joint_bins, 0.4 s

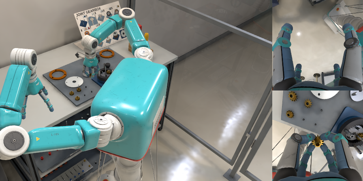R joints 96 76 -85 132 -78 78 32, 345 -246 994, 1 0 -100, -75 -66 0, 21, tips 0 -17 123, 17 0 122, 0 17 122, -17 0 123. L joints 97 76 -46 115 -54 115 -16, 322 270 1205, 0 0 -100, 0 -100 0, 126, tips 0 73 123, 73 0 123, 0 -73 123, -73 0 123. Torso joints 431. Base. Camera -266 888 1947, 21 -74 -64, -94 -33 6

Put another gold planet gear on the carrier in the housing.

126 179 125 126 137 136 55 12 128 128 128 128 128 128 128 128 128 128 128 128 128 128 128 128 128 128 128 255 128 128 128 128 128 128 128 128 128 128 128 128 128 128 128 128
